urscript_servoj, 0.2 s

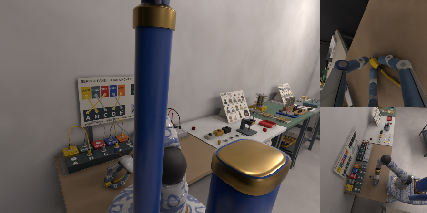R joints 16 48 -6 127 68 59 4, 380 73 20, 2 80 -60, -1 -60 -80, 26, tips 0 -21 146, 19 10 146, -19 10 146. Torso joints 578. Base. Camera -272 291 611, 76 -57 -30, -58 -81 6
servoj([0.2866, 0.8298, -0.1048, 2.2156, 1.1932, 1.0312, 0.0759])
rq_move(208)
set_thumb([0.000, -0.021, 0.146])
set_index([0.019, 0.010, 0.146])
set_middle([-0.019, 0.010, 0.146])
set_torso([0.578])
set_base([0.000, 0.000, 0.0000])

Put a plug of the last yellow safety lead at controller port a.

servoj([0.2874, 0.8337, -0.1040, 2.2138, 1.1943, 1.0305, 0.0740])
rq_move(221)
set_thumb([0.000, -0.016, 0.146])
set_index([0.015, 0.009, 0.146])
set_middle([-0.015, 0.009, 0.146])
set_base([0.000, 0.000, -0.0001])
